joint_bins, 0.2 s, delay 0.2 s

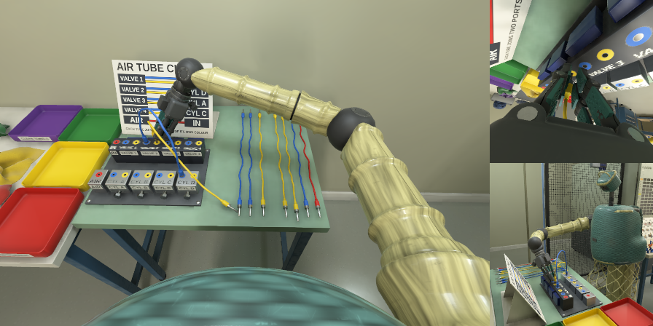R joints 79 9 101 82 104 71 134, 708 299 933, -25 53 -81, -90 -43 0, 12. Torso joints 607. Camera 128 2 1452, 65 1 -76, 2 -100 0

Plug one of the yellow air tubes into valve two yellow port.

130 127 126 128 126 129 129 62 128
